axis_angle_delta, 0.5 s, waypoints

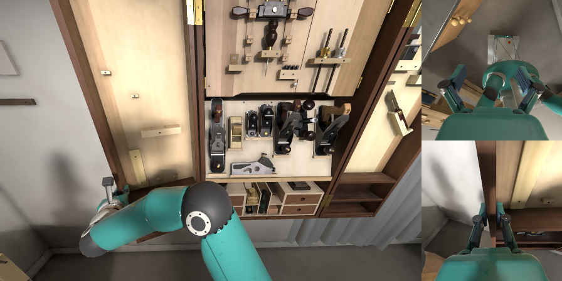R 662 -131 1135, 88 -41 -24, -42 -91 0, 16. L 415 197 1230, 0 0 -100, 0 -100 0, 96. Camera 124 -67 1540, 63 -66 -42, -73 -69 0

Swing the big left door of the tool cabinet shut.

right position: -8.7 3.3 -0.2; rotation: 0.00 0.06 1.00 16.5; gripper: 1.0
left position: -0.1 0.0 0.0; rotation: 0.40 -0.91 0.09 0.1
